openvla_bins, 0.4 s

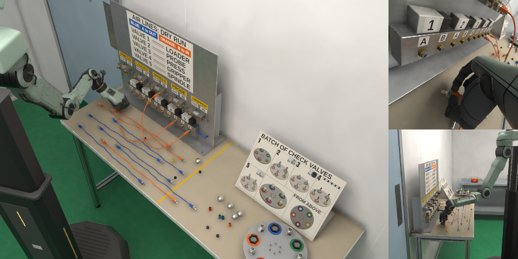R -423 -125 2195, 6 61 79, 92 27 -28, 0, tips 22 43 128, 27 68 130, 8 54 75, -13 51 68. Base. Camera 1464, 0 -71 -70

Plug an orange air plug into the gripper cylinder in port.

124 134 139 131 131 129 0 126 118 134 127 136 133 128 128 128 128 128 128 128 128 128
